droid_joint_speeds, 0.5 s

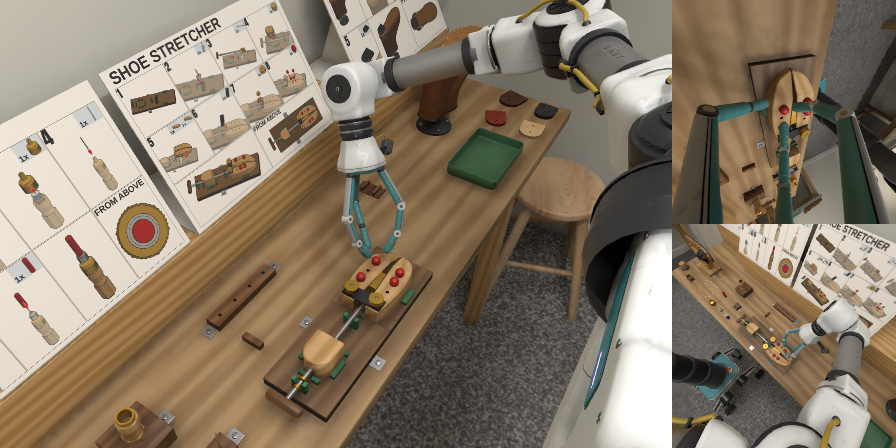R joints 72 68 -99 73 -68 85 39, 404 -391 78, -38 33 -86, -68 54 50, 37, tips 0 -34 199, 18 10 200, -17 10 199. Torso joints 422. Base. Camera 105 273 835, 36 -63 -69, -87 -50 0

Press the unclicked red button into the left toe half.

[0.13, 0.28, 0.02, 0.83, -0.75, -0.35, 0.72, 0.79, 0.000, 0.000, 0.000, 0.000, 0.000, 0.000, 0.000, 0.000, 0.000, 0.000, 0.000, 0.000, 0.000]
